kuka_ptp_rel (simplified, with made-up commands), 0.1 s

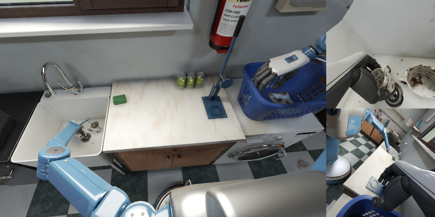R joints 72 64 -37 94 118 -106 -50, 609 -429 1212, 0 0 -100, -1 100 0, 58, tips 21 27 177, 30 106 178, 6 107 178, -18 107 173, -39 110 155. L joints 71 58 -121 47 70 -24 72, 736 855 627, 0 0 -100, -65 -76 0, 65, tips 21 -24 177, 30 -111 178, 6 -111 178, -18 -102 173, -39 -106 155. Torso joints 350. Camera 122 185 1791, 56 -5 -82, -9 -100 0

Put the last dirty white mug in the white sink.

L: PTP_REL {A1 -0.24, A2 -0.05, A3 0.05, A4 -0.10, A5 -0.10, A6 0.16, A7 0.16}
L: GRIP(50.8)
